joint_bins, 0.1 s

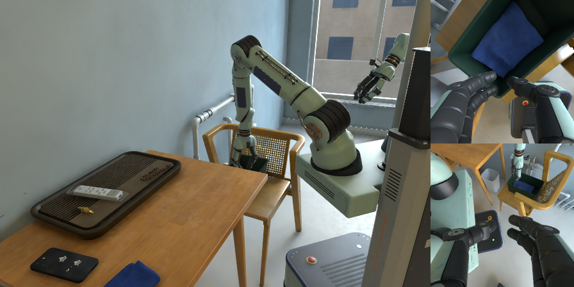R joints -35 -17 -35 141 -5 56 -4, 326 -158 972, 7 60 -80, 96 -26 -11, 23, tips 0 -23 176, 15 22 178, -15 21 178. L joints 15 47 -1 111 -56 28 116, 527 325 620, 0 0 -100, 6 -100 0, 20, tips 0 22 177, 15 -21 178, -15 -21 178. Torso joints 399. Camera -782 873 1384, 87 -26 -41, -30 -95 -4

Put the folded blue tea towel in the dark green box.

128 128 128 128 128 128 129 38 128 128 128 128 128 128 128 128 128 135 129 133 125 125 132 102 34 128 128 128 128 128 128 128 128 128 128
